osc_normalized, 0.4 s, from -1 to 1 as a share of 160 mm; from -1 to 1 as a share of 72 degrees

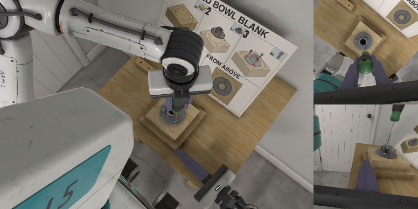R 307 -53 851, 9 98 -17, 100 -9 0, 0. L 379 24 1024, 0 0 -100, 71 -70 0, 31. Base. Camera 196 -101 1641, 23 25 -94, 65 -76 -5

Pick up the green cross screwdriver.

[0.000, 0.000, 0.000, 0.000, 0.000, 0.000, 1.00, -0.004, -0.003, -0.043, -0.001, 0.000, -0.083, 1.00, 0.000, 0.000, 0.000]
